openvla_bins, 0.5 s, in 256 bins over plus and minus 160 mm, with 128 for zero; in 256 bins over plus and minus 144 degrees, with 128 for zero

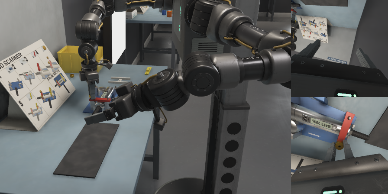R -236 -9 1374, 0 91 42, 39 39 -84, 23. L -110 34 821, -79 24 57, -46 38 -80, 110. Base. Camera 647, -1 -91 -42

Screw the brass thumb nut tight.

128 128 128 128 128 128 89 128 128 128 128 128 128 255 128 128 128
